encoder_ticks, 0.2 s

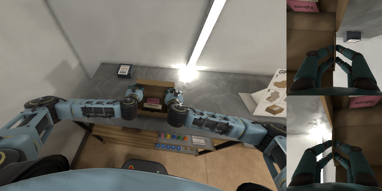R joints 54 41 -85 127 -5 -89 0, 502 -111 167, 88 -7 -47, 9 100 2, 0, tips 19 -9 129, 19 3 129, -19 5 130, -19 -8 131. L joints 55 40 -86 125 -4 -86 -1, 509 91 166, 88 1 -47, -3 100 -2, 0, tips 19 8 130, 19 -4 129, -19 -5 130, -19 8 131. Torso joints 684. Base. Head 7 53. Camera 125 9 617, 60 7 -80, 12 -99 0
2659,2517,1085,3493,1992,1032,2047,0,19,-9,129,19,3,129,-19,5,130,-19,-8,131,2679,2497,1071,3472,2004,1068,2036,0,19,8,130,19,-4,129,-19,-5,130,-19,8,131,684,0,0,2048,2126,2648

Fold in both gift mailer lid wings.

2628,2513,1028,3485,1852,1031,2091,0,19,11,119,19,-23,111,-19,-24,109,-19,24,110,2645,2497,1017,3465,1862,1071,2084,0,19,-11,119,19,22,112,-19,24,108,-19,-24,109,684,0,0,2048,2127,2648
